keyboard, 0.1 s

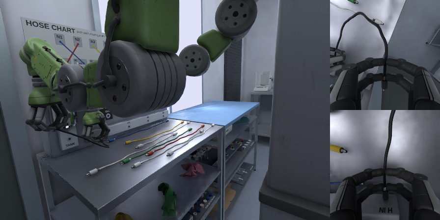R -332 273 745, 4 100 1, -63 4 -77, 1, tips 19 -9 130, 18 8 131, -18 9 131, -18 -10 130. L -393 151 543, 0 100 0, -34 0 -94, 1, tips 18 9 131, 18 -8 131, -18 -9 130, -18 9 130. Base. Camera 1163, -1 18 98, 100 5 0

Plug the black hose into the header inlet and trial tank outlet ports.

R> w1 x1 L> x1
